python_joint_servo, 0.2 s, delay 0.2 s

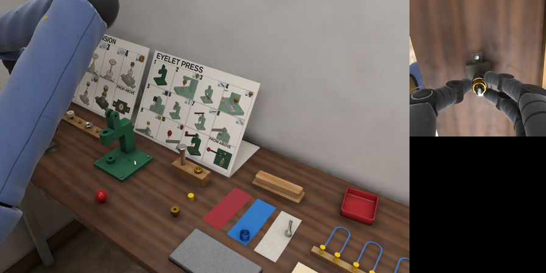R joints 124 -9 -104 102 -63 29 -148, 535 307 60, 0 0 -100, 99 -14 0, 18, tips 0 -20 176, 15 19 178, -15 21 178. Torso joints 456. Base. Camera 103 -750 763, 63 51 -58, 63 -78 0
arm.servo_j([2.168, -0.161, -1.820, 1.786, -1.092, 0.498, -2.577])
arm.gripper.move(0.018)
arm.move_thumb(0.000, -0.020, 0.176)
arm.move_index(0.015, 0.019, 0.178)
arm.move_middle(-0.015, 0.021, 0.178)
torso.move(0.456)
base.move(0.000, 0.000, 0.000)

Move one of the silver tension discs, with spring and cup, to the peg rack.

arm.servo_j([2.173, -0.158, -1.816, 1.786, -1.095, 0.503, -2.578])
arm.gripper.move(0.000)
arm.move_thumb(0.000, -0.014, 0.174)
arm.move_index(0.015, 0.014, 0.176)
arm.move_middle(-0.015, 0.015, 0.176)
